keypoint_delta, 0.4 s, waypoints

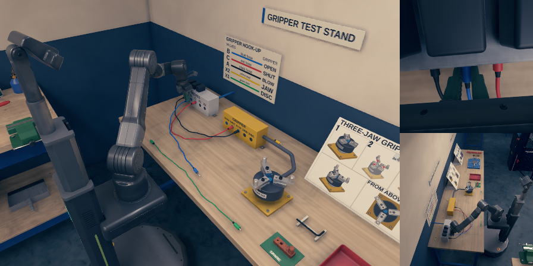R -91 852 1529, 15 98 11, 59 0 -81, 13. Base. Camera 1764, -1 59 81, 100 2 0

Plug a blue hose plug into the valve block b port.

R511501508510499492495499512 B500500500
